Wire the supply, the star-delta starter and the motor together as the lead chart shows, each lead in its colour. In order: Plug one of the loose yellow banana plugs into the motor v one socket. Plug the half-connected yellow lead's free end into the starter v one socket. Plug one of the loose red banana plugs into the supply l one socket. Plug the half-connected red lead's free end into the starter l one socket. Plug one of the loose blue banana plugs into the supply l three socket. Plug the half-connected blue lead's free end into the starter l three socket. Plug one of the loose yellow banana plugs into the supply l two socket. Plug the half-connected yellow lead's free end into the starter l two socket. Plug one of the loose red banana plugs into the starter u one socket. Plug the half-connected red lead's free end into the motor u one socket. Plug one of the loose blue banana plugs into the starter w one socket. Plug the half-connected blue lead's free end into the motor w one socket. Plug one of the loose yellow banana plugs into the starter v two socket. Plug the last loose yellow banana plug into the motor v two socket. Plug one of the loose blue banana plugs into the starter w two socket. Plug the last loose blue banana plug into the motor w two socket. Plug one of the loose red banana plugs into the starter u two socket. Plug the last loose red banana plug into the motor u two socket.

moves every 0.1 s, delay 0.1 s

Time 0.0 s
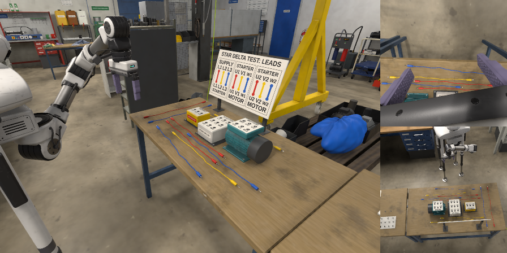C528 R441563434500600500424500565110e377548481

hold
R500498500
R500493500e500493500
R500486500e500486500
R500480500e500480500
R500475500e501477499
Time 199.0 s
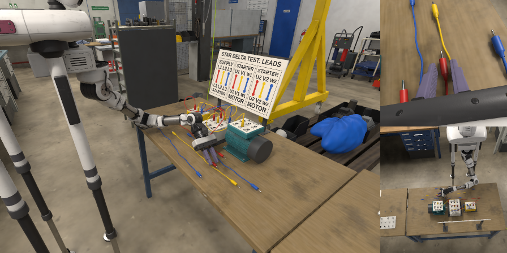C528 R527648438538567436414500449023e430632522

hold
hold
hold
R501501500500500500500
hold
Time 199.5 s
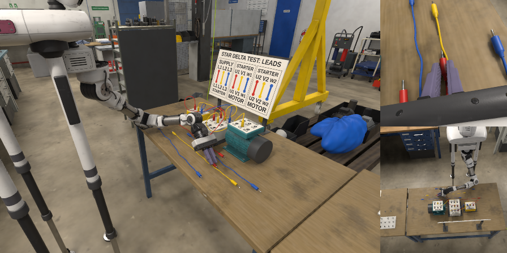C528 R527648438538567436414500449012e431632522

hold
hold
R501499501
R501497501
R501491500
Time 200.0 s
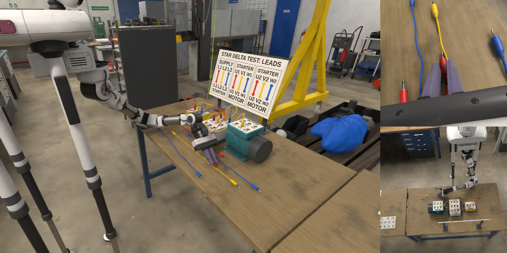C528 R527647438538567436414500449012e431632522

R501483499
R501474500501501500500
R502467503503503499500e518479511
R504459509507506498500e525468517
R506453514511509497500e531458519
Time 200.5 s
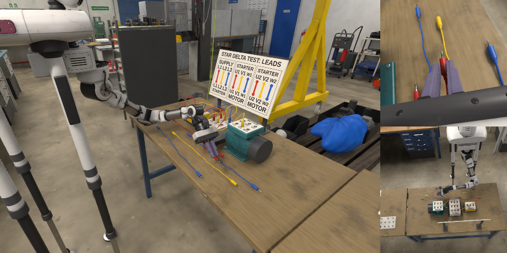C528 R528634439536570438412504453012e438624526

R509449517516512495500e536448518
R512447519520515494500e538439515
R514448520523517493500e537435510
R514450520524518493500e534434504
R513452519525519493500
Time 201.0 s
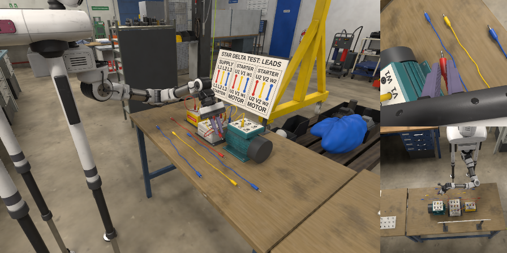C528 R534608449531585456405525482012e456594532

R511453519525519493500
R510457517525518493500
R510462515525518492500
R509467513525518492500
R508471513525519493500e507455492
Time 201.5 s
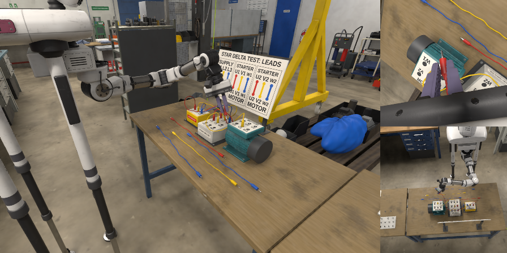C528 R539587457533593485411536527012e466568529

R508476513525519493500
R508481511524518493500
R508487510524518492500
R508492510525518492500
R507497511525518493500e496480500
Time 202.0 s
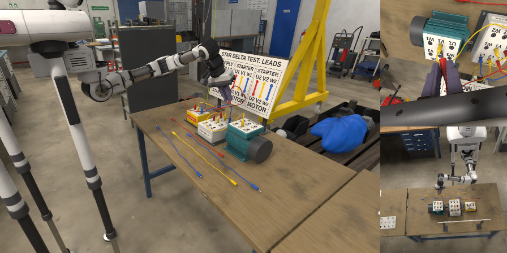C528 R543578463545588513430526567012e466552526

R508502511524518493500e495482501
R512508511521516494500
R516514511517513495500
R518520511513510496500
R519524510509507497500
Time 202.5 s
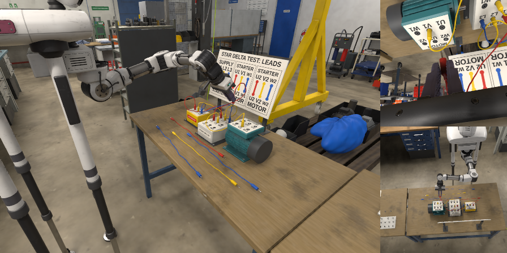C528 R549583468558576528452504588012e465548526

R517527510505504498500
R513528508e501512502
R508527505e500511503
R504525502e502511500
R502521500e501510501
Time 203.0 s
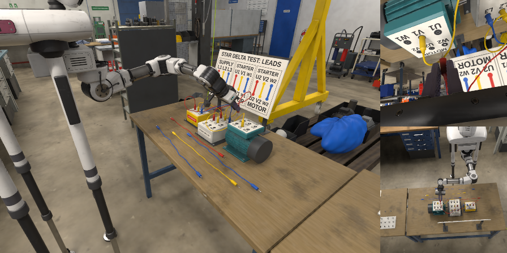C528 R555596471561574529455501589012e466554527

R501516499
R500510499
R499506500
hold
R500501500
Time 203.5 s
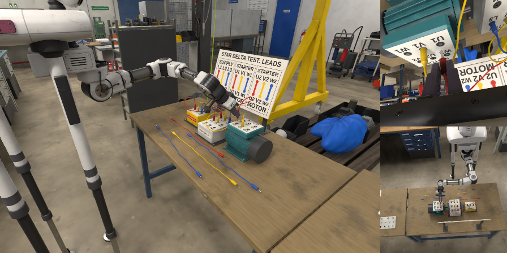C528 R555602471561574529455501589012e466557527

hold
hold
hold
R499501500
R499503500
R499505500
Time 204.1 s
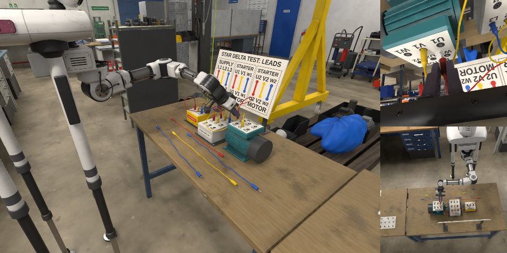C528 R555602471561574529455501589012e466557527

R499505500
R499505500
R500505500
R500506500
R500507499
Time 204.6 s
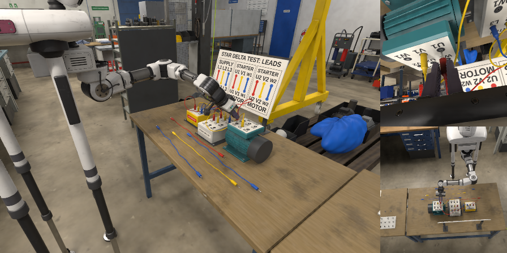C528 R555605471561574529455501589012e466559527

R500507499
R501506500
R501507501
R501509501
R501509501
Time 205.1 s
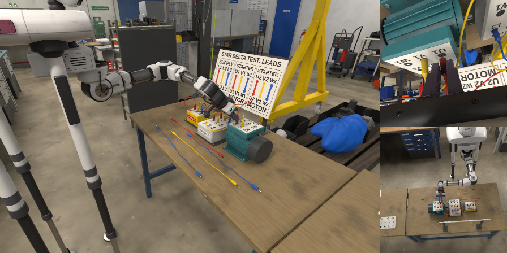C528 R555608471561574529455501589012e467561527

R500509500
R501510501e500500500
R501512500
R501511500
R500512500
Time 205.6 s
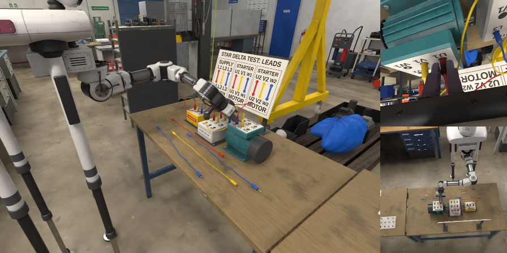C528 R555609471562573530455502589012e467561527

hold
R500511500
R501508500
R501506500
R501504501
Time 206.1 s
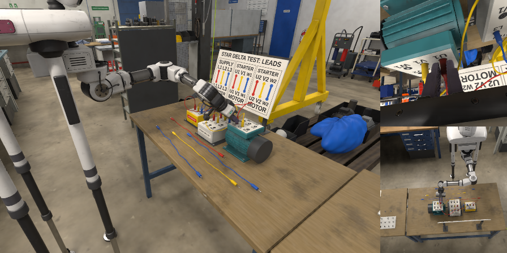C528 R555609471562573530455501589012e467561527

R501502501
R500500502
R500499502
hold
R500500501
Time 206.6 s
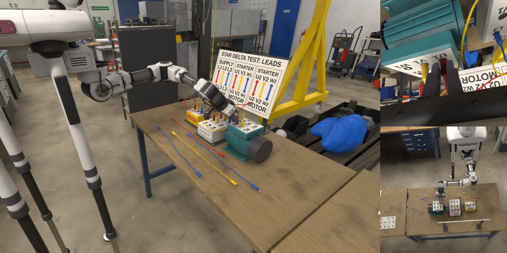C528 R555609471561574529456502590012e466561527

hold
hold
R500500501500500500514
R500500501500500500509
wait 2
R499499500
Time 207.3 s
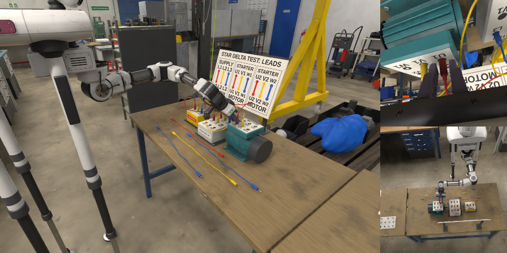C528 R555609472561574529456502590021e466561528

R498497499
R496493498
R493487495
R489480494
R484472492e497482501
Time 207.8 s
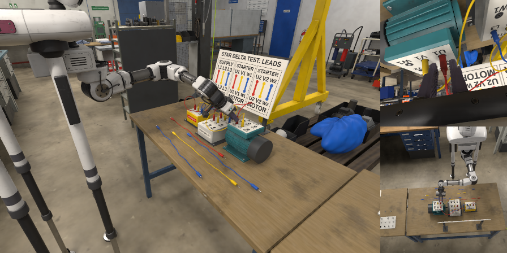C528 R552604470561574529456502590021e466559528

R480466491e496478501
R475462488500499501500e497478499
R473465486498498502500e498483498
R475474485494496503500e500489497
R478486484490493505500e502497497
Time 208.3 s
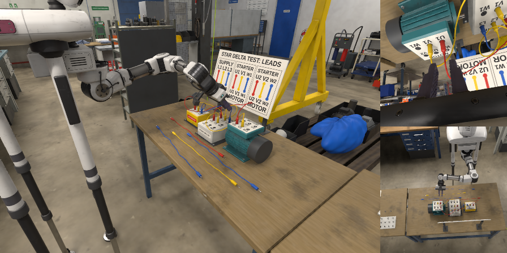C528 R540588464559576528453504588021e464550528

R480499482485489507500
R481511479481487509500
R481521477478485510500
R481526477476484511529
R481528477475483512500e502537501
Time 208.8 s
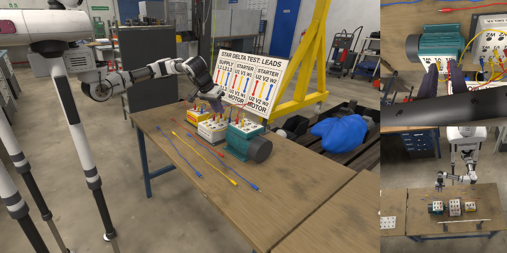C528 R530593453541590511433522571021e467560526

R482528476475483512500e499536502
R482528475475483512500
R482528474475483511500
R482528474475483511500
R482527473475483512500
